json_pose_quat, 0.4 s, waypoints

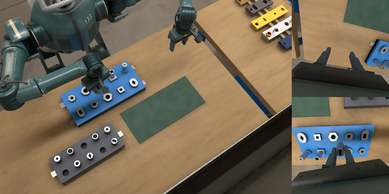R 357 -35 135, 0 0 -100, 21 -98 0, 24. L 360 379 157, 0 0 -100, 1 -100 0, 60. Base. Camera 882 -210 1253, -31 27 -91, 53 84 6
{"right": {"position": [0.357, -0.035, 0.135], "rotation": [0.000, -0.994, -0.108, -0.001], "gripper": 0.024}, "left": {"position": [0.360, 0.379, 0.157], "rotation": [0.002, 1.000, 0.007, -0.002], "gripper": 0.060}, "base": [0.000, 0.000, 0.000]}

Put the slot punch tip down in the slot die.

{"right": {"position": [0.298, -0.007, 0.118], "rotation": [-0.001, -0.991, -0.131, 0.000], "gripper": 0.000}}
